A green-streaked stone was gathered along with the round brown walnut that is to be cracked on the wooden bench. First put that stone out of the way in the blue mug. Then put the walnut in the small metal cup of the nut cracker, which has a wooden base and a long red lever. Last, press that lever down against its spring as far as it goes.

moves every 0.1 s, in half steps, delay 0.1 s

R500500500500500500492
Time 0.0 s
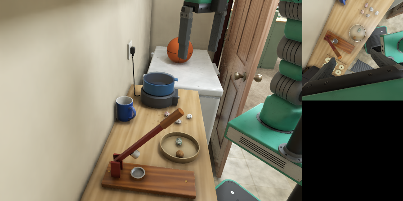C530 R534541387500600500578500563110e613508421

R501512506500504500500
R501530513500508500500
R503556524500516500500
R505580530500522500492
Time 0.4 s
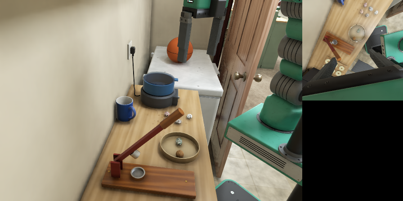C530 R534547390500600500582500558102e617507423

R506596536500526500492
R504602537500528500492
R503604536500528500492
R503606536500528500492
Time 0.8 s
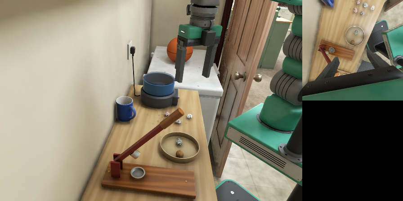C530 R535568397501600500591499541086e623505426

R503606536500528500492
R503602531501528502492
R503604531501528502492
R505606535501528502492
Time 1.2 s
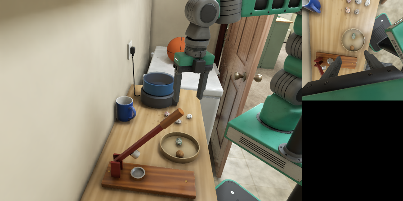C530 R536590404501600500598499522070e624506428

R506606536500528500492
R504608537500528500492
R502608534499528503492
R503606531499528503492
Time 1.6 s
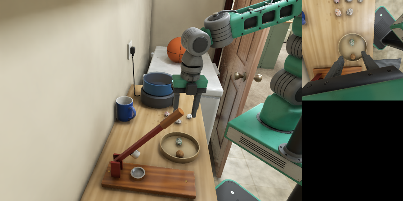C530 R537609410501600500600499504054e621507428

R504588526501524502492
R503564520501518502494
R500536512501510502500
R500514504
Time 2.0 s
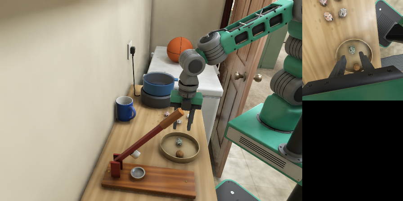C530 R537626415501600500599499489043e616509428

hold
hold
R500502500
R499520503
R499542503
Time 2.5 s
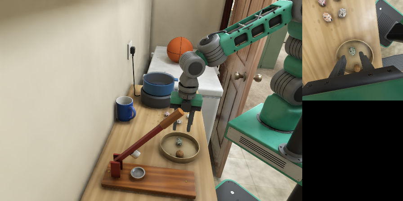C530 R537627415500600500599500488043e615510428

R499562503
R498570501
R498558501
R500542500
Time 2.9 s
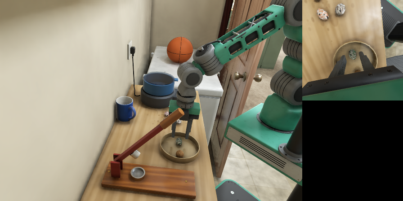C530 R537640416501600500599499488043e608514427

R500520500
R502508499
hold
R500500500500500500492
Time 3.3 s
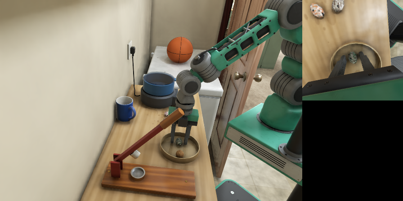C530 R537644416500600500599500488043e606515427

hold
hold
hold
R500498500500500500492
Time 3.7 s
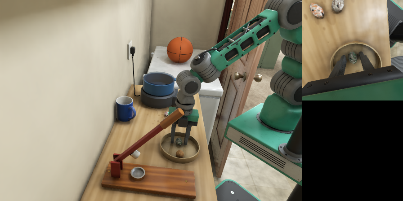C530 R537644416500600500599500488035e606515427

R500500500500500500492
R500500500500500500492
R501500502500500500492
hold
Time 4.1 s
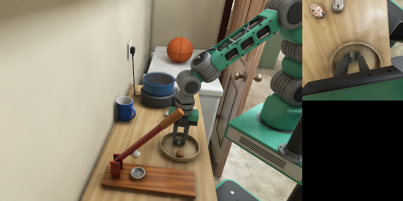C530 R537644416500600500599500488027e606515427

R500500500500500500492
R500496500
R500482500
R498460501
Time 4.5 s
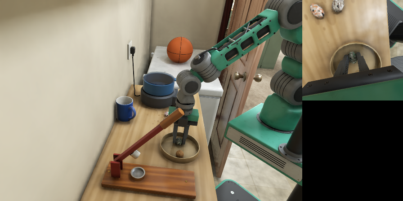C530 R537643416500600501599500488026e606515427

R493434504
R489418509
R486424511
R487446510
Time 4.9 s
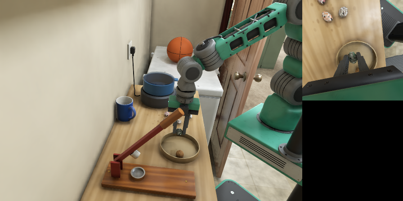C530 R535630417500600500599500488026e612511428

R492474505
hold
hold
R500500500
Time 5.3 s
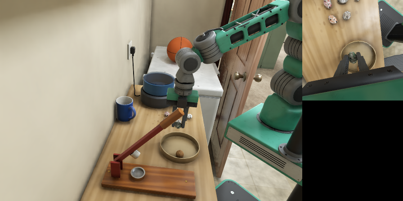C530 R534625418500600500599500488026e614510429

hold
R495498503500496500500
R485496510501488502500
R472494520501478502500
R460490527502470503500
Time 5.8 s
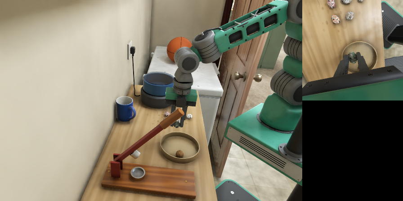C530 R532624419500600501600500494026e613510429

R452486532505464504500
R448486534505460504500
R449486536505460504500
R449488536505460504500
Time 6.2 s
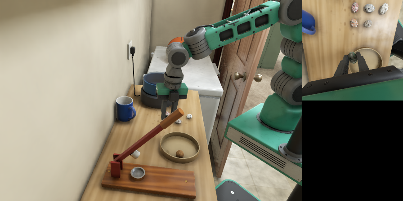C530 R521621427497600503597502523026e607513430

R449486536505460504500
R448486537505460504500
R445486537505460504500
R446488534505460504500
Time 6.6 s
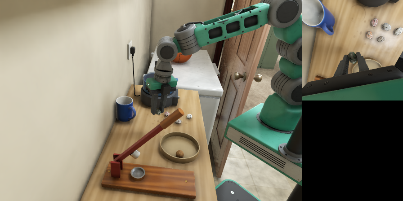C530 R510618434494600505586503550026e601516431

R448488534505460504500
R450488533504460507500
R449488536504460507500
R449490536505460504500
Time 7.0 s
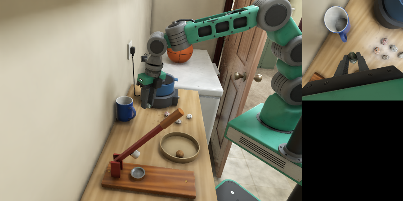C530 R500616441489599505568504573026e595519434

R448494534505460504500
R447496533505460504500
R450498533505460504500
R449502536505460504500
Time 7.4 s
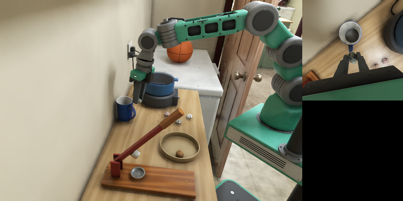C530 R490615448486599505548502588026e590523436

R449504536503460505500
R449504536503462505500
R455504530503466505500
R465504524503474505500
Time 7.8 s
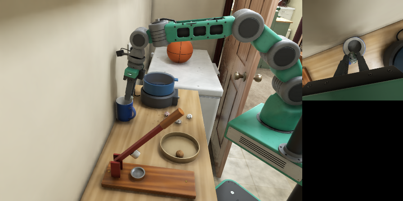C530 R479616456483598503519501598026e582532441

R480504513502484503500
R492502505
hold
hold
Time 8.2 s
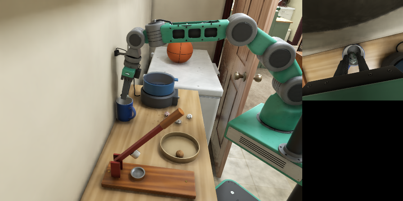C530 R476616457481598502512500599026e580534442

hold
R499516503
R498532504
R496546505
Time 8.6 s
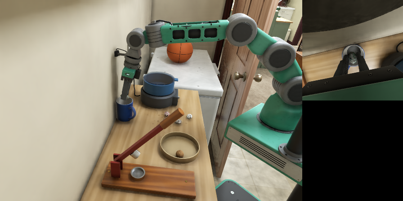C530 R476620458481598502512500599026e579535442

R497546502
R496546500
R497546499
R496544498
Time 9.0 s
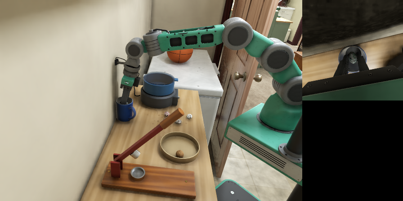C530 R475629458481598502512500599026e577538443

R497540499
R496540500
R497540502
R497534502
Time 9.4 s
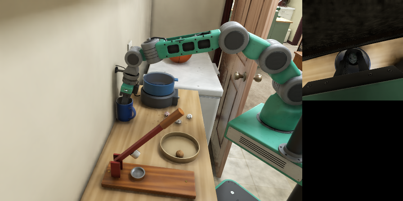C530 R475638458481598502512500599026e575542443

R498526501500500500514
R497514499500500500504
hold
hold
